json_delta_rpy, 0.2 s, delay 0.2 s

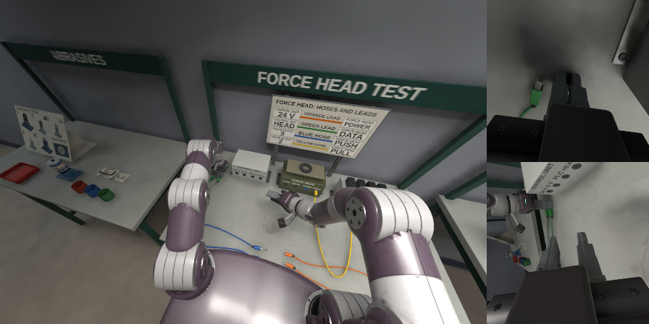R 417 10 1008, 47 70 -54, 1 -62 -78, 27. L 561 328 863, 0 1 -100, -4 -100 -1, 7. Base. Camera 19 24 1635, 65 19 -73, 29 -96 0

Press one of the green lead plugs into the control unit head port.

{"right": {"position": {"x": 1.6, "y": 25.4, "z": -2.6}, "rotation": {"roll": -0.5, "pitch": 1.6, "yaw": 2.3}}, "left": {"position": {"x": -8.9, "y": -9.9, "z": 30.1}, "rotation": {"roll": -4.9, "pitch": -2.3, "yaw": 0.6}, "grip": 0.00}}
